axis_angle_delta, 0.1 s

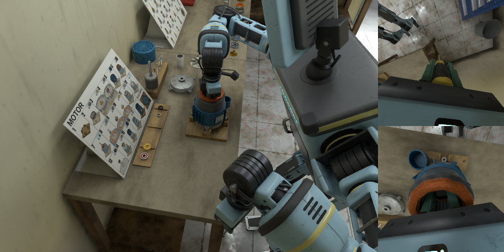R 369 -201 131, -3 0 -100, -9 100 0, 26. L 394 350 257, 0 0 -100, 77 64 0, 29. Base. Camera 532 641 927, -6 -67 -74, -100 9 1

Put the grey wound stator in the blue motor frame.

right position: 0.0 0.1 -2.3; gripper: 3.8
left position: -0.1 0.0 0.0; gripper: 0.0
base: 0.0 0.0 0.0
